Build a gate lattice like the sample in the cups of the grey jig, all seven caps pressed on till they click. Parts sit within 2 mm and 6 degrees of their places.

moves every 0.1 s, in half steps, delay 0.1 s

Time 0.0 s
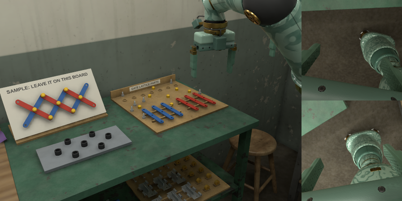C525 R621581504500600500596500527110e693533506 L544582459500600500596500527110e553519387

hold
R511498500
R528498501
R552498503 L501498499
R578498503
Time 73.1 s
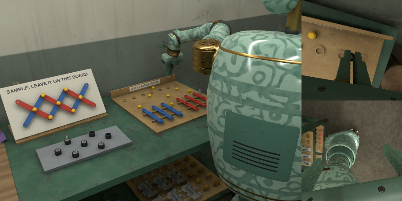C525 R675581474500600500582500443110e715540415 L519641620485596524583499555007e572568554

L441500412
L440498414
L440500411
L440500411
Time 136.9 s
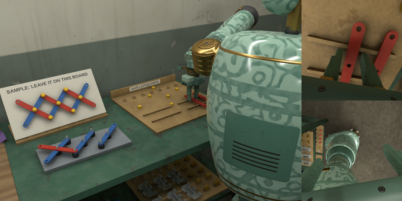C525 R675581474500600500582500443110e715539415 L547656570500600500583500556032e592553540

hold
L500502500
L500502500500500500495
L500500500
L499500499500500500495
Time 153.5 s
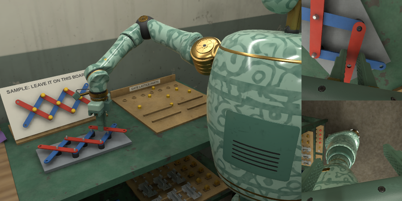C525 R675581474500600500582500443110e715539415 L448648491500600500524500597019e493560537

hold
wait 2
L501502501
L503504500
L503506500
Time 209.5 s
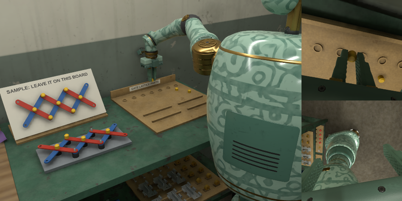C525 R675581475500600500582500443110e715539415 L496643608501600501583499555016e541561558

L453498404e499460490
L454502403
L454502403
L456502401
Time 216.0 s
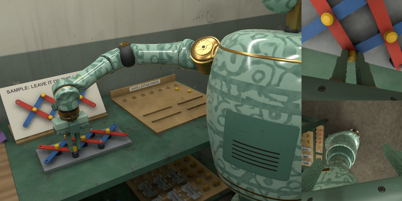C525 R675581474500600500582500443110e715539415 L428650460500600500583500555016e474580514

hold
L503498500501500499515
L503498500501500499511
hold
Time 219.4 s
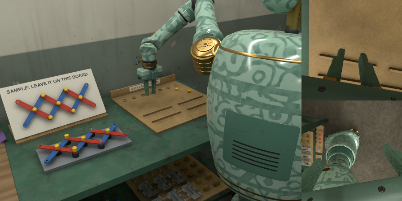C525 R675581474500600500582500443110e715539415 L497641559500600500583500555027e550539551

L559500585e542510498
L559500585
L559500585
L559498585
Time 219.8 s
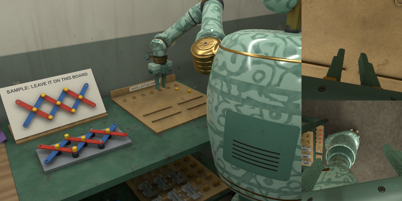C525 R675581474500600500582500443110e715539415 L511641579500600500583500555027e562544551

L559496585
L562498585e517522503
L560502583
L558514581
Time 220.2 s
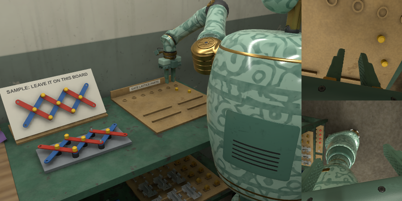C525 R675581474500600500582500443110e715539415 L522641595500600500583500555027e566548552

L549528572
L530548546
L511560517
L500556503
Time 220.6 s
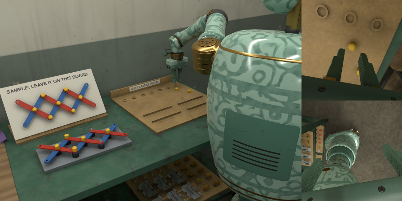C525 R675581475500600500582500443110e715539415 L530648607500600500583500555027e566557554

L497540500e491524505
L500528500
L500520500
L499512499
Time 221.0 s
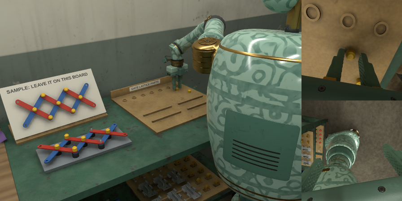C525 R675581474500600500582500443110e715539415 L531656607501600500583499555027e565564556

hold
hold
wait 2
L500498500500500500473
hold
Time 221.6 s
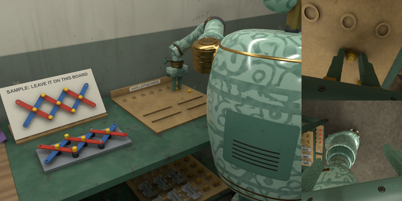C525 R675581474500600500582500443110e715539415 L530657607501600500583499555027e565565556

hold
hold
L499500499
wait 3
L500488500
L500476500
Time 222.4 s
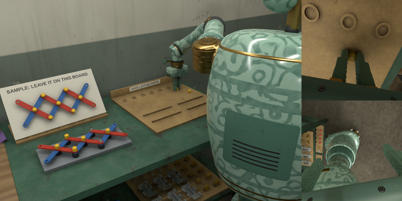C525 R675581474500600500582500443110e715539415 L530657607501600500583499555015e565565556

L500456500
L494442494
L481434477e505444487
L464440454
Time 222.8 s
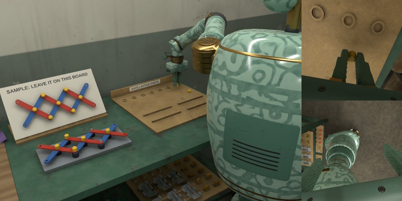C525 R675581475500600500582500443110e715539415 L530649607501600501583499555015e566559555

L448460434
L435480424e486460491
L431494419
L430498418e472472497
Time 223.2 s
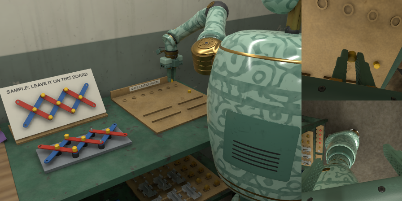C525 R675581474500600500582500443110e715539415 L520641595501600501583499555015e565548552

L431502419
L431502419
L431500419e459482500
L430500418499500501500
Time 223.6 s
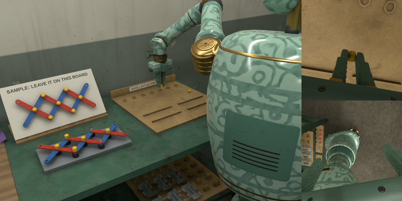C525 R675581474500600500582500443110e715539415 L504641576501600501583499555015e556542552

L430500418
L431500419
L432498421e439490497
L431500419
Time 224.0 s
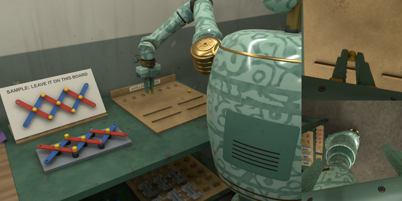C525 R675581474500600500582500443110e715539415 L492641562501600501584499555015e548541552

L431500419
L431500419
L432498421
L431498419
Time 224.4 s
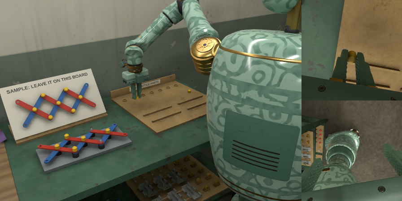C525 R675581474500600500582500443110e715539415 L476641543501600500584499555015e530541550

L433500418
L433502418
L433500418e424514476
L431498419
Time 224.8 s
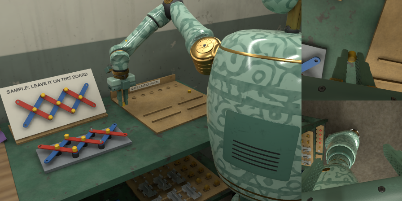C525 R675581474500600500582500443110e715539415 L464641528501600500584499555015e518543548

L431498419
L431498419
L432500421
L434502422
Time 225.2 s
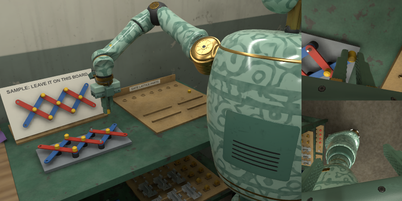C525 R675581474500600500582500443110e715539415 L450641511501600500584499555015e503548542

L442508431
L456516445
L472524465
L488526487
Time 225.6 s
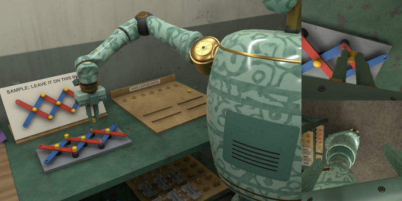C525 R675581474500600500582500443110e715539415 L438642496501600500584499555015e491556535

L496522498
L500514500
hold
hold
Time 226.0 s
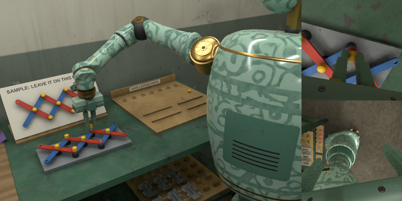C525 R675581474500600500582500443110e715539415 L436647495500600500584500555015e488559533

L500500500
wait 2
L501500499
L501502499
L501504499
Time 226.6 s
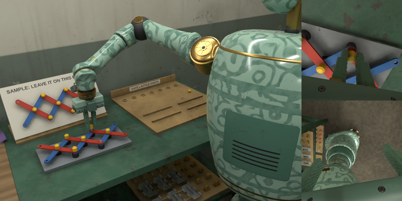C525 R675581474500600500582500443110e715539415 L436647495500600500584500555015e488559533

L500506497
L499506499
L500506500
L500508500
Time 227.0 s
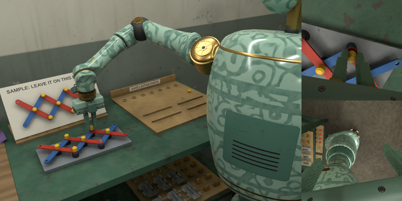C525 R675581474500600500582500443110e715539415 L436649495500600500584500555015e488560533

L500508500
L500508500
L501510501
L503510500
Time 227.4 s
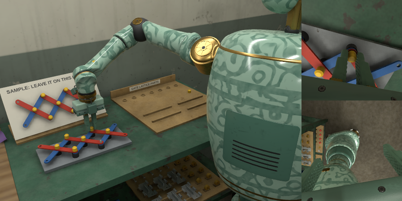C525 R675581474500600500582500443110e715539415 L436650494500600500584500555015e487560532

L503512500
hold
L503514500
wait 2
L503510500
L501506501
L501502501
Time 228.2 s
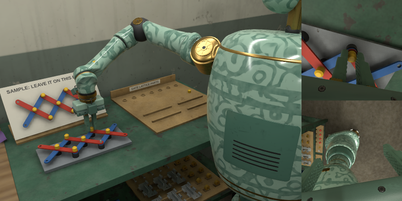C525 R676581474500600500582500443110e715539415 L436650494499600500584500555015e488560532

L501500501
L501498501
L501496501
hold
hold
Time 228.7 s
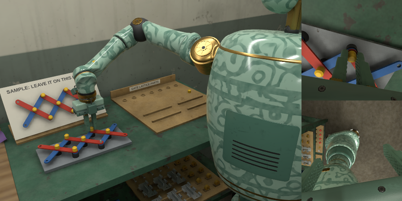C525 R675581474500600500582500443110e715539415 L436650494500600500584500555015e488560532

hold
L501498501
L501500501
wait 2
L501500501501500499515
L501500501501500499512
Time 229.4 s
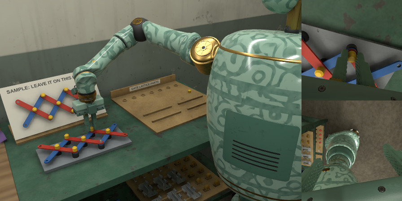C525 R675581474500600500582500443110e715539415 L436650495500600500584500555018e488560532

hold
hold
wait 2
L501490499
L503478500
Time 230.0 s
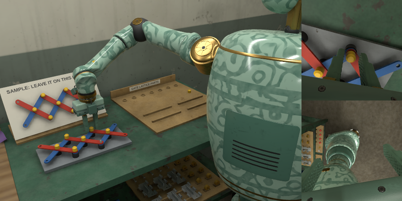C525 R675581474500600500582500443110e715539415 L436650495501600500584499555027e487561532

L510462507
L519454517
L540464539
L560480557
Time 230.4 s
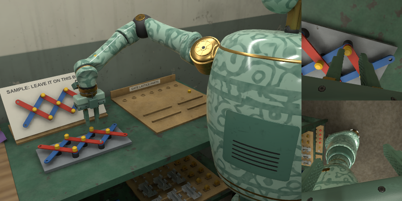C525 R675581474500600500582500443110e715539415 L438643496501600501583499555027e491556535

L573492568
L578498570
L576500571e571460528
L578498572
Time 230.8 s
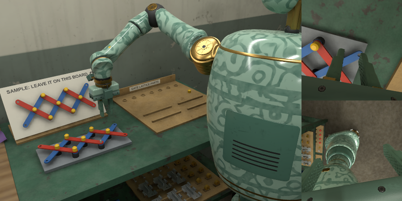C525 R675581474500600500582500443110e715539415 L452641510500600500584500555027e504548543

L576498571
L576498571
L576498571
L575500570
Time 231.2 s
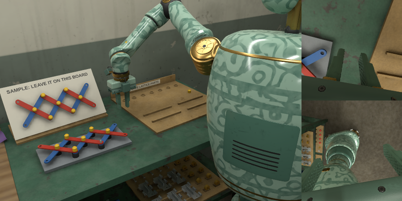C525 R675581474500600500582500443110e715539415 L468641525500600500583500555027e520541548

L575500570
L573500568
L575498570e574486499
L576500571
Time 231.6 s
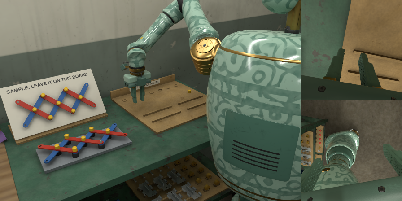C525 R675581474500600500582500443110e715539415 L484641539500600500583500555027e537538550

L576500571
L576498571
L576498571
L576500571e561502491
